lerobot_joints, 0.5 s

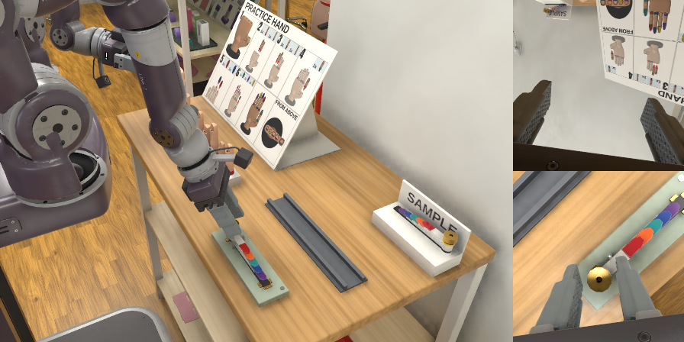R joints -12 -16 89 98 64 -19 160, 328 -198 59, 35 -23 -91, -54 -84 0, 37. L joints 50 14 53 124 -89 -79 -9, 341 184 227, 74 -64 -18, 65 76 -3, 94. Torso joints 693. Base. Camera 44 -811 668, 38 71 -59, 88 -47 0
{"right_j1.pos": -12.3, "right_j2.pos": -16.4, "right_j3.pos": 88.9, "right_j4.pos": 98.5, "right_j5.pos": 63.9, "right_j6.pos": -19.3, "right_j7.pos": 159.9, "right_grip.pos": 39, "left_j1.pos": 50.2, "left_j2.pos": 13.7, "left_j3.pos": 53.3, "left_j4.pos": 123.9, "left_j5.pos": -89.2, "left_j6.pos": -79.4, "left_j7.pos": -9.2, "left_grip.pos": 100, "t1.pos": 693.5, "forward.pos": 0.0, "left.pos": 0.0, "turn_left.pos": 0.0}

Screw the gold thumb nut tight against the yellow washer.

{"right_j1.pos": -2.4, "right_j2.pos": 5.4, "right_j3.pos": 61.4, "right_j4.pos": 107.4, "right_j5.pos": 70.2, "right_j6.pos": -5.4, "right_j7.pos": 144.9, "right_grip.pos": 39, "left_j1.pos": 50.2, "left_j2.pos": 13.6, "left_j3.pos": 53.3, "left_j4.pos": 124.0, "left_j5.pos": -89.2, "left_j6.pos": -79.4, "left_j7.pos": -9.1, "left_grip.pos": 100, "t1.pos": 693.5, "forward.pos": -0.2, "left.pos": 0.0, "turn_left.pos": 0.0}
